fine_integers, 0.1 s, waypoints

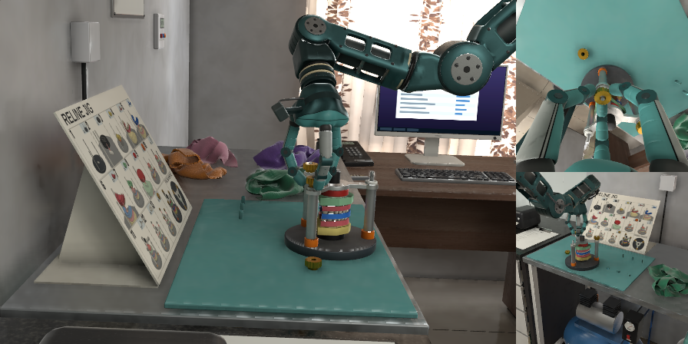R 557 68 146, 0 1 -100, 23 -97 -1, 25, tips 0 -20 153, 19 11 153, -17 10 153. Base. Camera 636 1129 400, 2 -97 -23, -100 -3 3
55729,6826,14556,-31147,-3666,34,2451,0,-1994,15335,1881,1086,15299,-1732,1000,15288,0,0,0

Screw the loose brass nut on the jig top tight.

55737,6717,14447,-31441,-798,38,744,0,-686,14672,159,73,14356,-200,81,14426,-6,0,0
